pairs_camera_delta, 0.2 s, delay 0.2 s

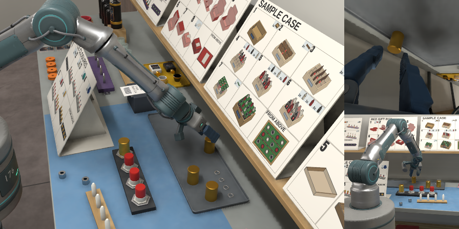R 107 56 1391, 46 39 79, -68 -41 60, 45. Base. Camera 881, 2 -84 -54

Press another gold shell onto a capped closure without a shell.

position x=+13 y=+20 z=+22 rotation rx=+0.3 ry=+0.5 rz=+0.0 | base forward=+0 left=+0 turn_left=+0.0
